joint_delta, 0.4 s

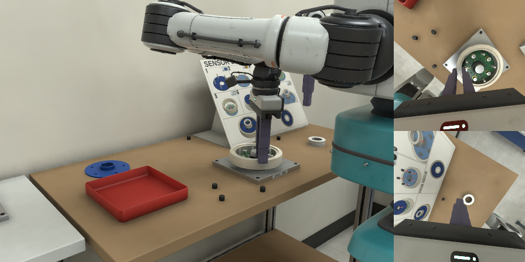R joints 92 56 -85 103 -88 96 -60, 457 -281 972, 0 0 -100, -95 -30 0, 0. L joints 96 24 -104 117 -90 77 -32, 348 58 893, 0 0 -100, 82 -57 0, 15. Torso joints 366. Base. Camera -253 765 1236, 74 -61 -29, -63 -77 0

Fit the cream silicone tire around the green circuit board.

L497500497500496498501515 B500500500
